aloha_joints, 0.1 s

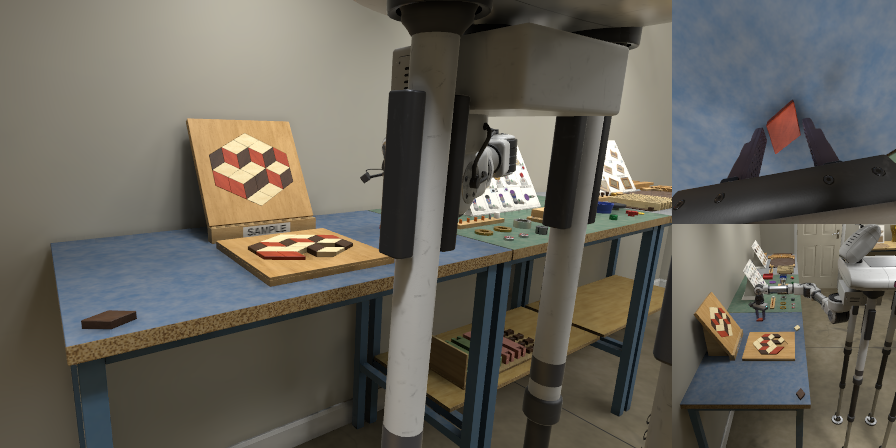R joints 71 94 -92 72 -86 89 -59, 752 -360 23, 1 0 -100, 87 -50 0, 47. Torso joints 627. Base. Camera -232 492 300, 81 -54 -21, -55 -84 2
[1.240, 1.635, -1.605, 1.252, -1.499, 1.554, -1.038, 0.43, 0.627, 0.000, 0.000, 0.000]

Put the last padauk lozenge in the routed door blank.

[1.240, 1.635, -1.605, 1.253, -1.499, 1.554, -1.038, 0.25, 0.627, 0.000, 0.000, 0.000]
